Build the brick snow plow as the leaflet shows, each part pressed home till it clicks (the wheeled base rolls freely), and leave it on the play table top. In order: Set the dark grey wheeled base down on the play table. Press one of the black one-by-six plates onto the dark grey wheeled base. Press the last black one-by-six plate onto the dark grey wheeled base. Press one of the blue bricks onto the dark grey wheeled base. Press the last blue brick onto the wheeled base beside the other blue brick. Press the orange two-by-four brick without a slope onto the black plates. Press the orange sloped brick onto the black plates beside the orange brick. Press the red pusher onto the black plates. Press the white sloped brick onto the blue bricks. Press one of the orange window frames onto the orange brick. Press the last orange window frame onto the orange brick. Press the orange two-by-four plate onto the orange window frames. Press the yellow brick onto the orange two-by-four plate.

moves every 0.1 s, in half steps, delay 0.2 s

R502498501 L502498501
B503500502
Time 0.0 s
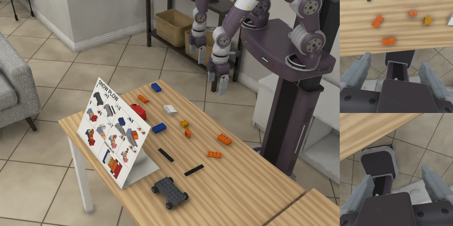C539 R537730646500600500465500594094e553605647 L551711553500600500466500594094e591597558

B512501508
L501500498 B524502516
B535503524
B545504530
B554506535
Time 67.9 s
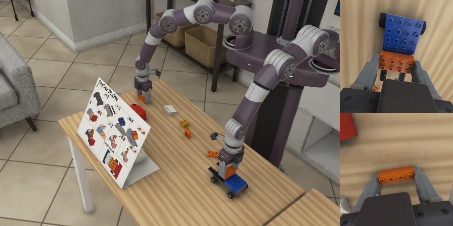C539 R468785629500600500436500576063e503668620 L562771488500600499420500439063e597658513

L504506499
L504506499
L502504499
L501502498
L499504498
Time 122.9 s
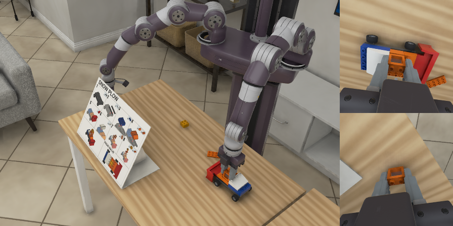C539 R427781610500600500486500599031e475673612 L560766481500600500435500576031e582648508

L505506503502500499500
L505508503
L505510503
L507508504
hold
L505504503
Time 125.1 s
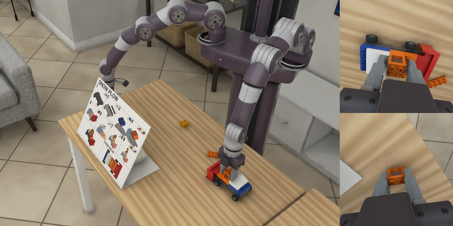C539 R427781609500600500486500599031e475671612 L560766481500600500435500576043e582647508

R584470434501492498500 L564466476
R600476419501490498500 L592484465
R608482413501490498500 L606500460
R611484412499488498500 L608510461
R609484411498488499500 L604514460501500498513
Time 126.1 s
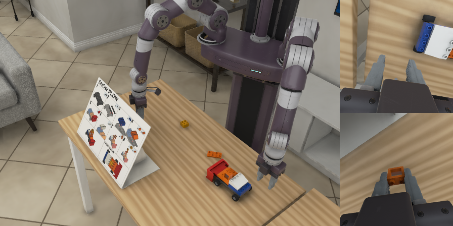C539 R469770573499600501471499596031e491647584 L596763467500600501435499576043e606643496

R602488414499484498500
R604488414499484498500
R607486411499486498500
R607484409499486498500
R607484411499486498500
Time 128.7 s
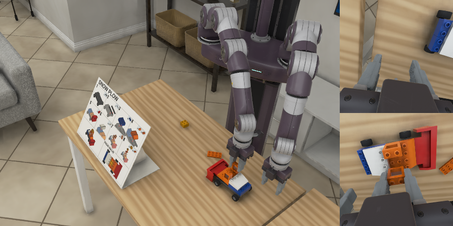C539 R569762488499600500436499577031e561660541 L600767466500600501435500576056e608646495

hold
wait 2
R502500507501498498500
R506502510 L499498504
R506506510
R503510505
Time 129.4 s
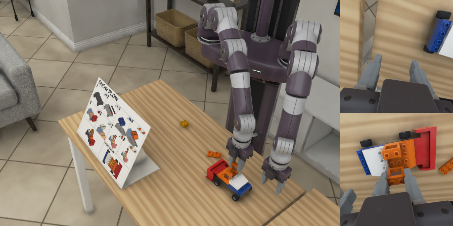C539 R569762488500600500435500576031e561660541 L600766466500600501435500576056e608646495

R501510502
R502506501498500499500
R502506501
R499506502
R498504501
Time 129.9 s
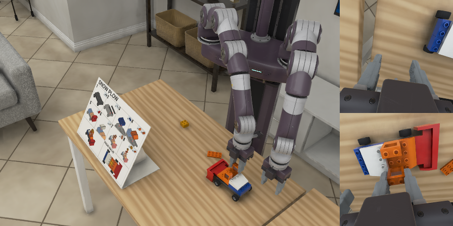C539 R570765489500600500435500576031e561662541 L599767466500600501435500576056e608646495

R496500501
R496500501
R496500501
hold
hold
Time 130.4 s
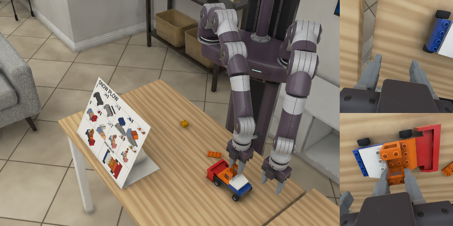C539 R569766488500600500435500576031e561663541 L600767466500600501435500576056e608646495

hold
hold
R499502504
R499506504
R498508506
R498510506
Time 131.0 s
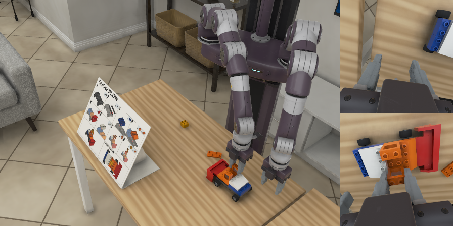C539 R569766488501600500435500576031e561663541 L600766466500600501435500576056e608646495

R501508504
hold
R499504502
R499500502
hold
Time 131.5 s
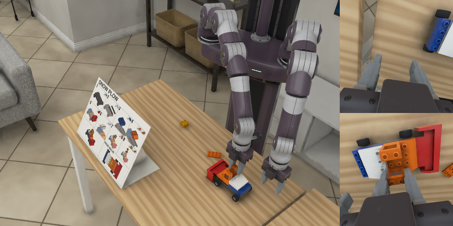C539 R569767488500600500435500576031e561664541 L600766466500600501435500576056e608646495

hold
hold
R499498502
hold
hold
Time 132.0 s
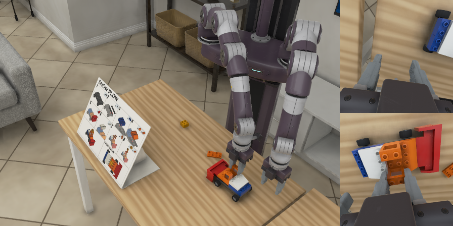C539 R569767488500600500435500576031e561664541 L600766466500600501435500576056e608646495

hold
R499498504500500500515
R499498504500500500512
hold
hold
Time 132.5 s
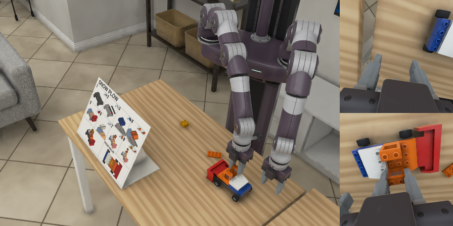C539 R569767488500600500435500576044e561664541 L599767466500600501435500576056e608646495

R499490502
R497470503
R490458516
R474460549
R457474582500502500500 L495496509
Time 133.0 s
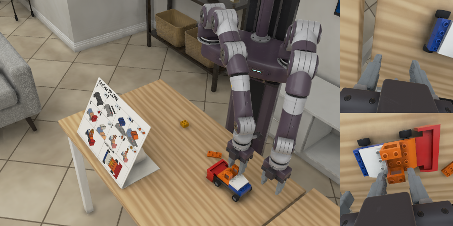C539 R569763488500600500435500576043e561658541 L600767466500600501435500576056e608646495

R445492603500504500500 L483496524498500501500
R439506610502506501500 L465498544
R437512611502506501500 L446500570
R437514611502504501513 L433498588
R436516615502504501500 L427500603
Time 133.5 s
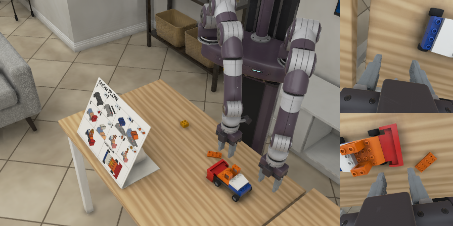C539 R557760511500600499437501578043e553642548 L595766472500600500435500576056e602644498

R436518615501506502500 L425502608500504500500
R438518616501506502500 L423502610500514500500
R440516614500506500500e448502538 L422502603502530501500
R441518612500506500500e443508543 L426504598502552501500
R441522611502506501500 L431508593502570501500
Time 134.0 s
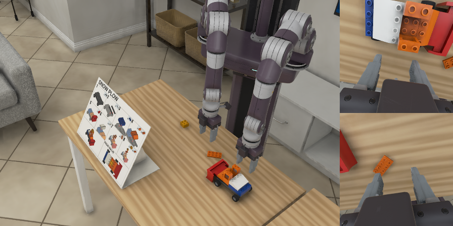C539 R541764540500600500441500581056e541639556 L576767498500600499441501580056e584642513

R442524609 L436514584499580502500
R445526605500504500500 L442524578499578502500
R452526593 L448534569500568500500
R461528575501502502500 L460540556502552501500
R472528549 L476542535502532501500
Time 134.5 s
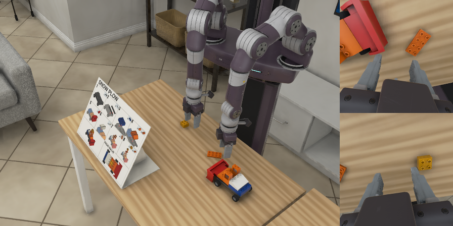C539 R526771567501600499445501583056e523644567 L559771520500600499498501600056e569647529

R484524527 L491534516
R495512511 L499518504499504502500
L502504501499502502500
hold
hold
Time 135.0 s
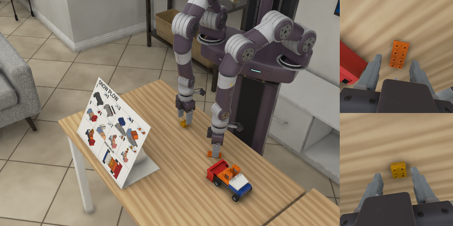C539 R521776576500600500445500583056e516649570 L554779526500600500518500598056e565653532

R502500501
hold
hold
L502500499
hold
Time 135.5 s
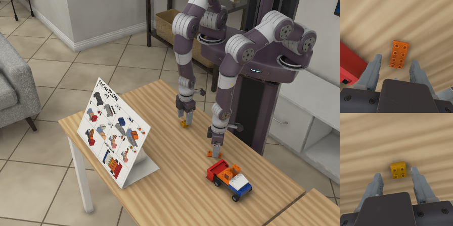C539 R521776576500600500445500583056e517650570 L554779526500600500519500598056e565653532

hold
hold
R502508507500502500500 L498506506
R503518513500504500500 L497514510
R503528511500504500500 L498522508500502500500
R501530504 L501524504
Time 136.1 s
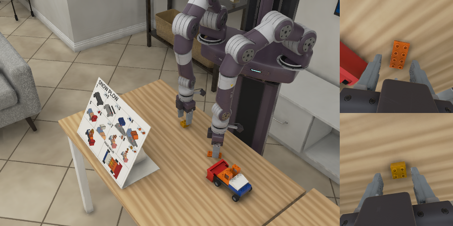C539 R521778577500600500446500584056e516652571 L554780526500600500519500598056e565655532

R500526500 L501518502
R502516501 L501512502
R504506501 L502506501
hold
hold
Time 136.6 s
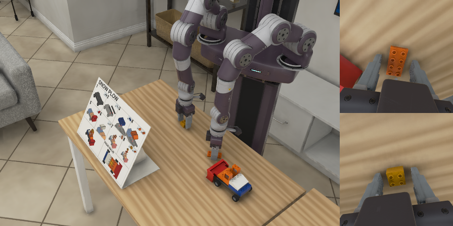C539 R521784578500600500447500585056e515658570 L553785527500600500520500598056e564659533

R500498500500500500463
hold
hold
hold
L501498502500500500463
